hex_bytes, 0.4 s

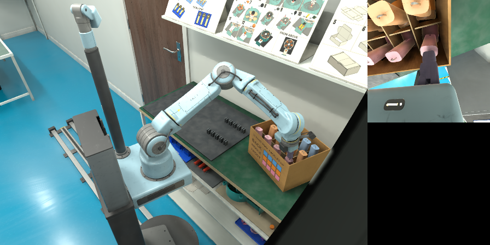R 392 897 850, 17 98 6, 39 -1 -92, 0. Base. Camera 1085, -4 63 78, 100 7 0

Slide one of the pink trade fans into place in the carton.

7FF7B67FE800800800FFF800800800
